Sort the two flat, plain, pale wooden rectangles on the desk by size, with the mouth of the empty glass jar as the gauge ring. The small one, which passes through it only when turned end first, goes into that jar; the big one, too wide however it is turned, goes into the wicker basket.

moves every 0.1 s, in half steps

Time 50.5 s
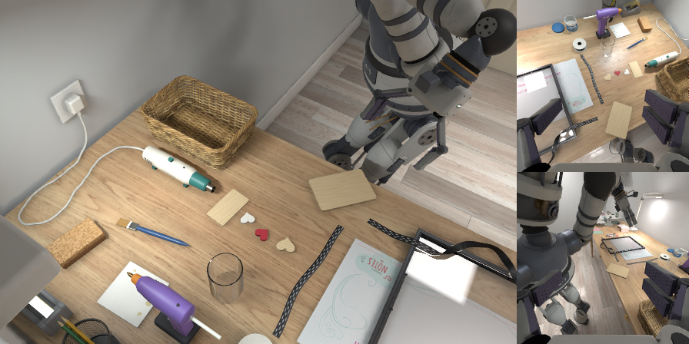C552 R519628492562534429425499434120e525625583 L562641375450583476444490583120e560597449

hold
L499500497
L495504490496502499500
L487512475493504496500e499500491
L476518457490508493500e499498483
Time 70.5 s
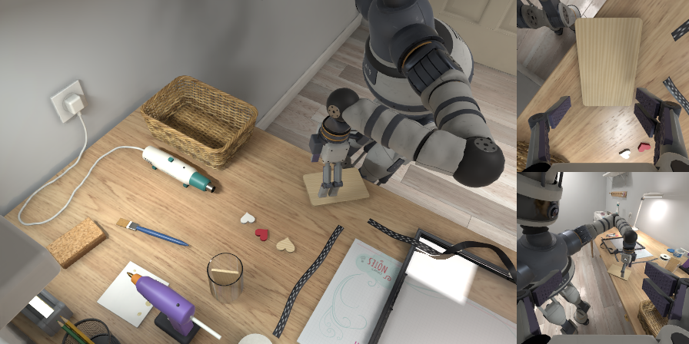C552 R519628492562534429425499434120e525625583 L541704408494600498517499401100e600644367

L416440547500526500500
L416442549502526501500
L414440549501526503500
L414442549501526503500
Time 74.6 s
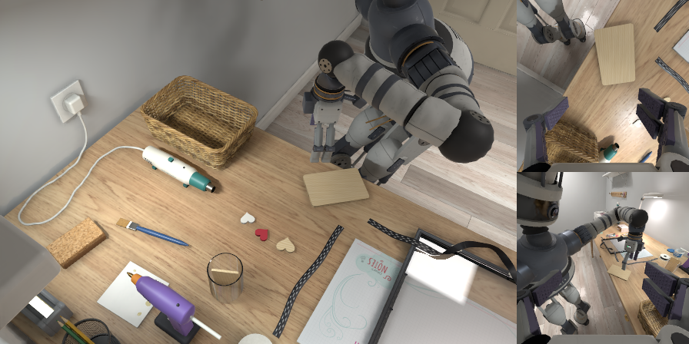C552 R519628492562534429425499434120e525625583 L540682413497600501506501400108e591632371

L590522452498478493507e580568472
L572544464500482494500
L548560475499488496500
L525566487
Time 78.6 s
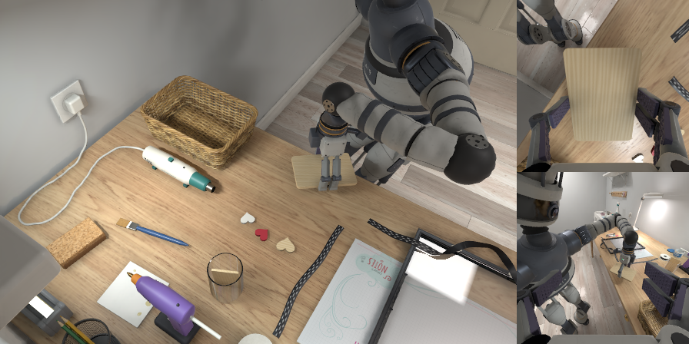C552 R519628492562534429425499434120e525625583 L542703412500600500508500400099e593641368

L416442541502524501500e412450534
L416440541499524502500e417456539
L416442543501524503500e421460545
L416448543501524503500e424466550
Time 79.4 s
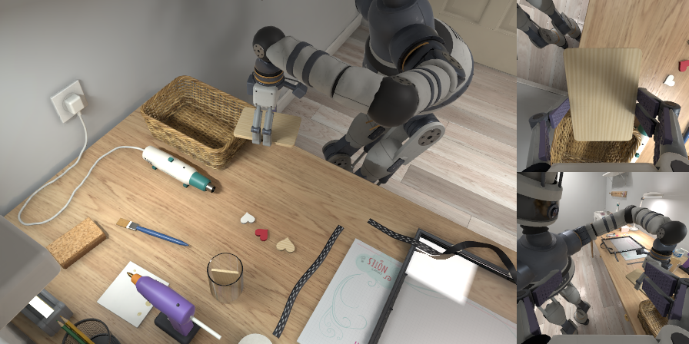C552 R519628492562534429425499434120e525625583 L506684430502600500473500404099e559627389

L400498547501528504500
L402502547499526504500
L402504547499526504500
L402506547499524504500
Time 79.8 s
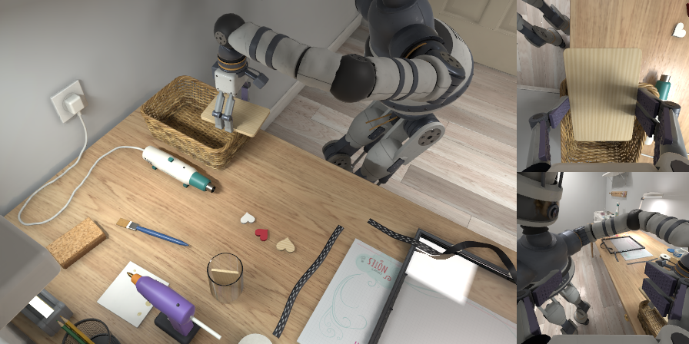C552 R519628492562534429425499434120e525625583 L486684440502600500454501411099e544629407

L407508543499522504500
L425508533499516504500
L447510521499510504500
L470508510
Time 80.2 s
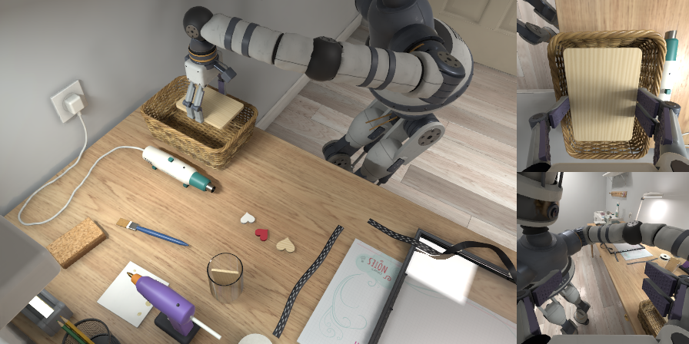C552 R519628492562534429425499434120e525625583 L471685448502600501444502417099e535635429

hold
L497502497
L501502498499500502500
hold
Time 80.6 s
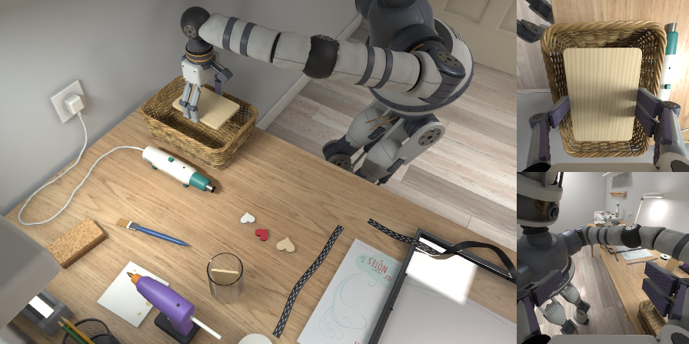C552 R519628492562534429425499434120e525625583 L470686448500600500443500418099e534636431

hold
hold
hold
L501516498
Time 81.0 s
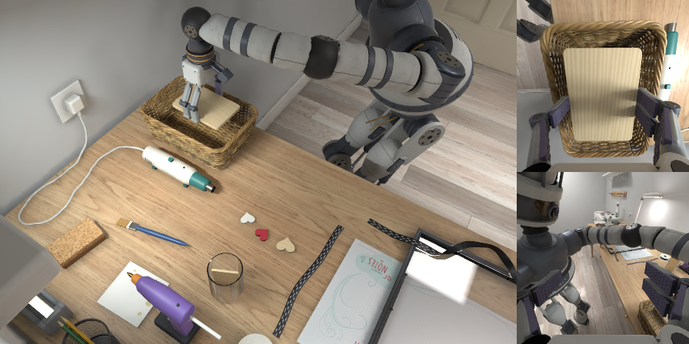C552 R519628492562534429425499434120e525625583 L470686448500600500443500418099e534636431

L500534500
L500558500
L498574499e495538482
L500584500
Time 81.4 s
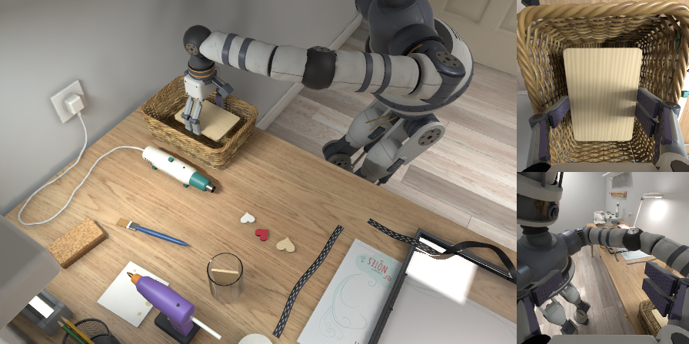C552 R519628492562534429425499434120e525625583 L469699448500600500443500418099e534641428

L500582500
L500570500
L500554500
L500532500
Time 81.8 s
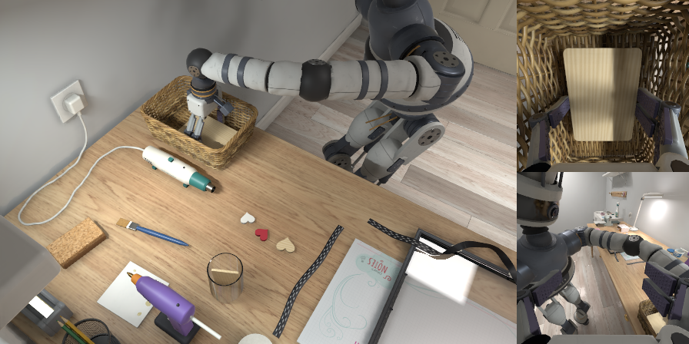C552 R519628492562534429425499434120e525625583 L469713448500600500443500418099e533648426

L500518500
hold
L500502500
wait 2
L500502500501500498514
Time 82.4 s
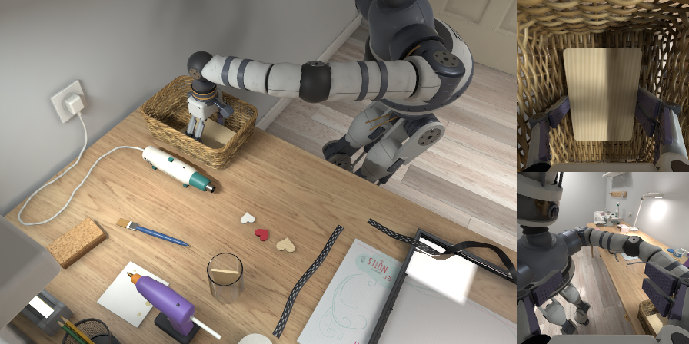C552 R519628492562534429425499434120e525625583 L469714448500600500443499418099e533649426

L500502500501500498511
hold
hold
hold
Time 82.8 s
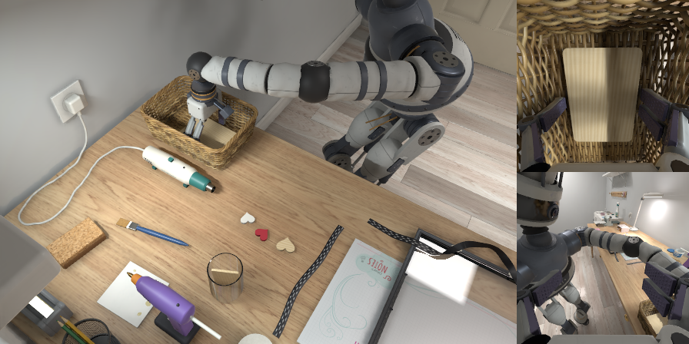C552 R519628492562534429425499434120e525625583 L469714448500600500443500418110e533649427

hold
L500494500
L500484500
L500466500
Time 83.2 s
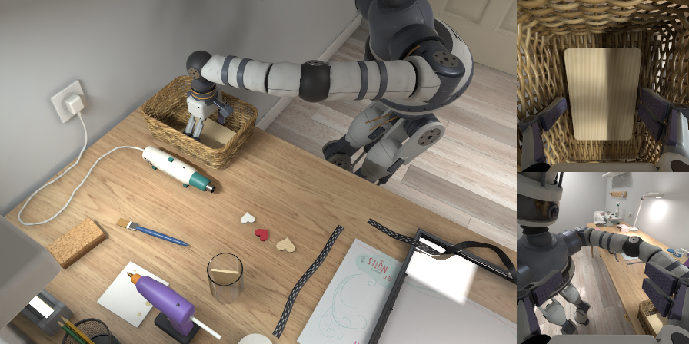C552 R519628492562534429425499434120e525625583 L469713448501600500443500418110e533648427

L500444500
L500426500
L500412500
L503406499500500500500e508462509
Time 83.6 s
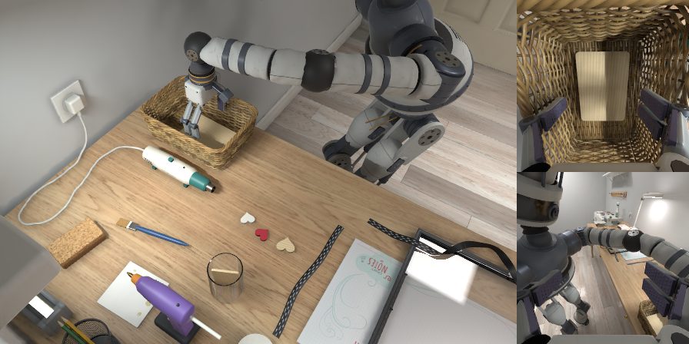C552 R519628492562534429425499434120e525625583 L469699448500600500443500418110e534641428

L506406500
L520412498500500500504
L539424497
L556436496501500498508
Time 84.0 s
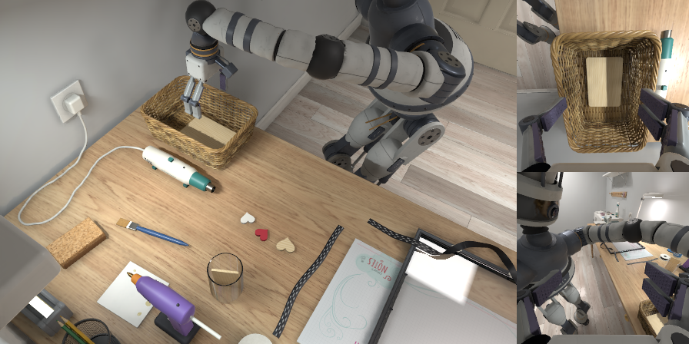C552 R519628492562534429425499434120e525625583 L473680448499600500443499418110e537632425

L569450494501500498500
L564464495501500498510e533470439
L549478496e521486458
L528488498
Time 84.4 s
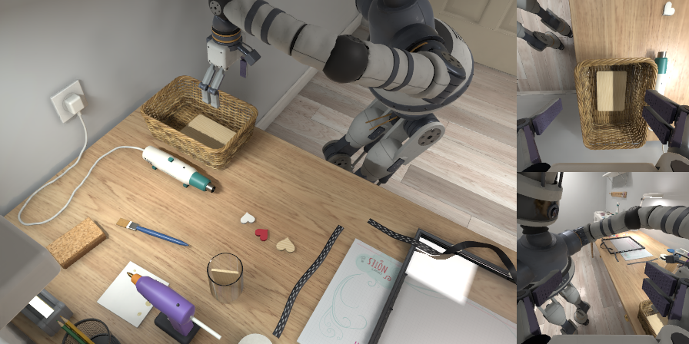C552 R519628492562534429425499434120e525625583 L485672447499600500443499418120e543624413

L513496500
hold
hold
hold
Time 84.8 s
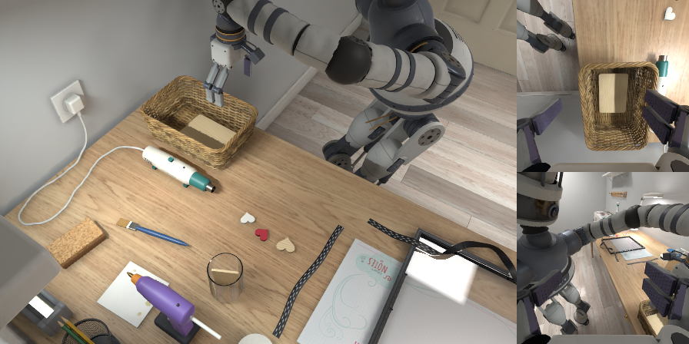C552 R519628492562534429425499434120e525625583 L487672447500600500443500418120e544624412

hold
hold
hold
hold
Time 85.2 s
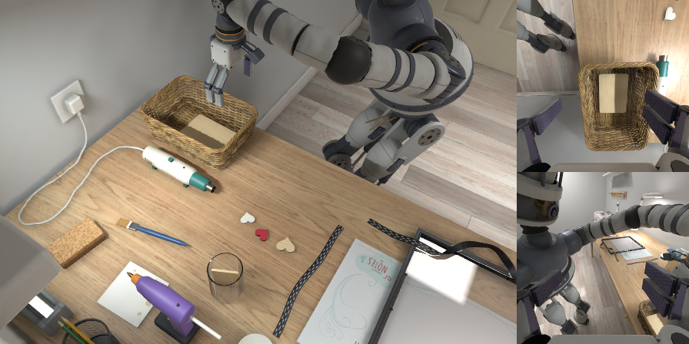C552 R519628492562534429425499434120e525625583 L487672447500600500443500418120e544624412

hold
hold
hold
hold
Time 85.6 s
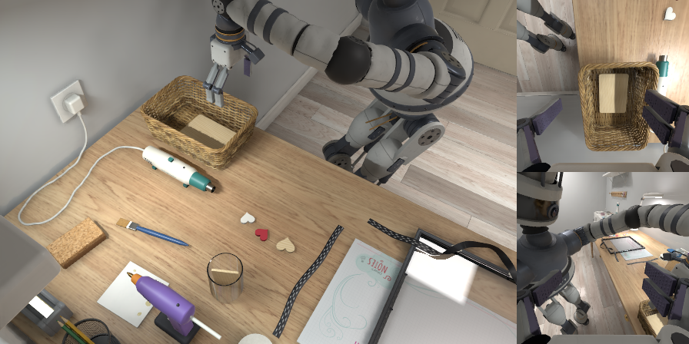C552 R519628492562534429425499434120e525625583 L487672447500600500443500418120e544624412

done
